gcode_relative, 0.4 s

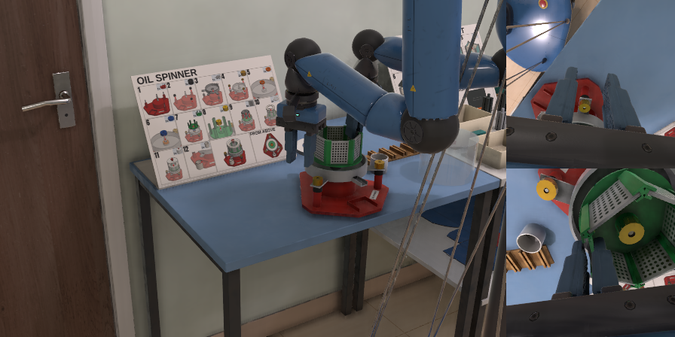R 367 -93 158, 13 -4 -99, 34 94 1, 11. L 337 172 183, 0 0 -100, 99 17 0, 32. Base. Camera -423 1219 749, 59 -69 -42, -76 -65 -1

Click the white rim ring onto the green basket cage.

T1 G91 G1 X17.5 Y-15.4 Z31.6 A-0.1 B0.6 C-7.8 S10.8
